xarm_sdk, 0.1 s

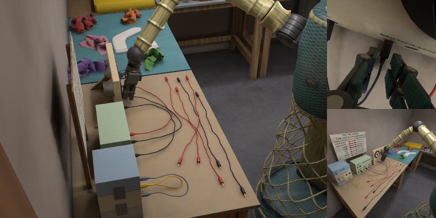R 715 -686 45, 22 -11 -97, -40 -92 2, 25. Base. Camera 1555 803 1193, -47 -66 -59, -80 60 -3
arm.set_servo_cartesian([715.1, -685.9, 45.4, 179.1, -14.1, -23.1])
arm.set_gripper_position(189)
base.move(0.0, 0.0, 0.0)

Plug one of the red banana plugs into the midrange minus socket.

arm.set_servo_cartesian([700.5, -681.4, 59.4, 179.0, -13.4, -24.6])
arm.set_gripper_position(303)
